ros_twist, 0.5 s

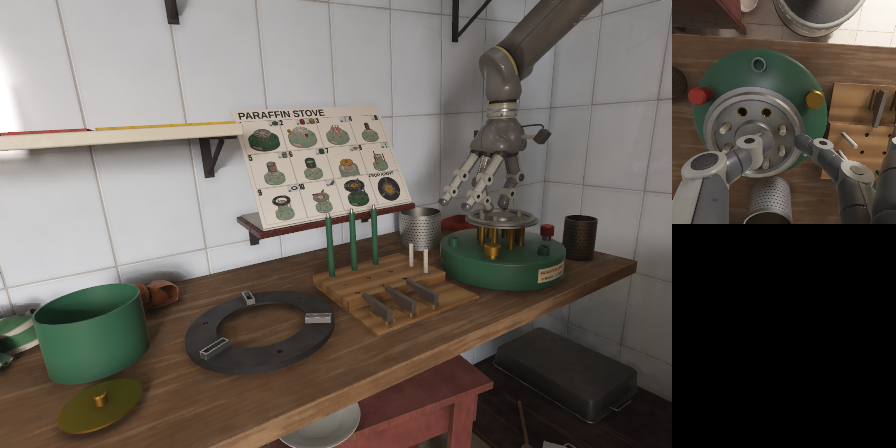R 668 33 175, -1 2 -100, -35 94 2, 23, tips 0 -24 176, 30 123 158, 0 22 178, -30 125 157. Base. Camera -77 487 355, 96 -12 -25, -14 -99 -6

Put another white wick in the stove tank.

twist: {linear: {x: -0.038, y: 0.109, z: 0.018}, angular: {x: -0.02, y: -0.01, z: 0.00}}
gripper: {position: 0.023}
thumb: {thumb_x: 0.000, thumb_y: 0.000, thumb_z: 0.000}
index: {index_x: 0.000, index_y: 0.000, index_z: 0.000}
middle: {middle_x: 0.000, middle_y: 0.000, middle_z: 0.000}
ring: {ring_x: 0.000, ring_y: 0.000, ring_z: 0.000}
cmd_vel: {linear: {x: 0.000, y: 0.000}, angular: {z: 0.000}}
